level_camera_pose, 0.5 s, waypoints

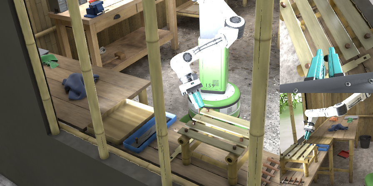R 177 941 1462, 32 80 -50, -84 -1 -55, 14. Camera 1190, -6 50 86, 99 11 0
R544735615532580450416499445014

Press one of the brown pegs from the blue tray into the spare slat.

R546741614532580450416499445000
